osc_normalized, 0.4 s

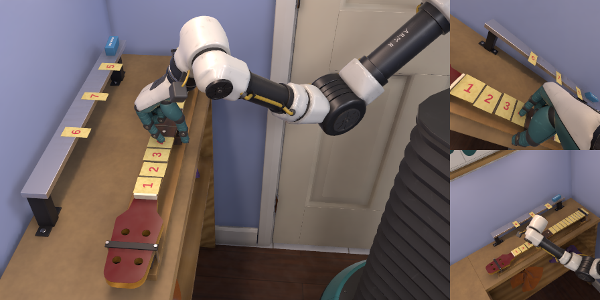R 573 -366 59, -8 4 -100, 73 -67 -8, 29, tips 11 4 125, 17 51 125, 7 45 63, -10 43 56, -22 42 51. Base. Camera 800 279 617, -37 -65 -66, -87 50 0

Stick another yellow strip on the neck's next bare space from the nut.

[-0.064, 0.040, 0.018, 0.058, 0.016, 0.194, 0.25, -0.005, -0.020, 0.001, 0.000, 0.000, 0.000, 0.000, 0.000, 0.000, 0.000, 0.000, 0.000, 0.000, 0.000, 0.000, 0.000, 0.000, 0.000]
